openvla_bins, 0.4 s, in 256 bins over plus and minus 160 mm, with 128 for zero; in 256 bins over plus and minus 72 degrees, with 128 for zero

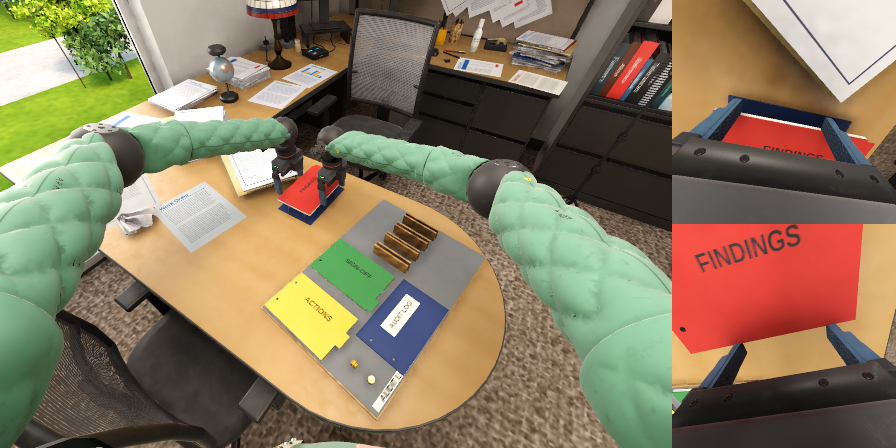R -11 -112 1066, 1 67 74, 54 -63 56, 110. L -167 -153 1099, -1 65 76, 54 -64 55, 110. Base. Head 2 48. Camera 784, 0 -66 -75

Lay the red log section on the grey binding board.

133 123 117 128 128 128 255 133 124 118 128 128 128 255 128 128 128 128 128
